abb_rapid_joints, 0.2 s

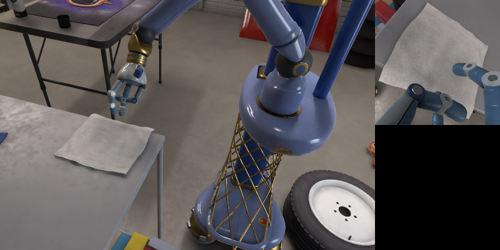R joints 68 36 -13 100 64 56 -33, 333 -469 1014, 67 -1 -74, 1 -100 2, 48, tips 0 28 102, 29 17 147, -29 17 147. Torso joints 590. Camera 914 -133 1535, -74 -17 -65, -28 96 7
MoveAbsJ [68.0,35.9,-12.5,99.9,64.4,55.7,-32.9], vmax, fine, tool0;
g_MoveTo 48.2;
Set_thumb [0.0,28.4,102.2];
Set_index [29.4,16.9,146.6];
Set_middle [-29.4,17.2,146.6];
Set_torso [589.8];

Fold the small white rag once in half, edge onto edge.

MoveAbsJ [80.6,41.9,-9.3,102.9,76.1,68.3,-50.7], vmax, fine, tool0;
g_MoveTo 47.9;
Set_thumb [0.0,28.3,102.2];
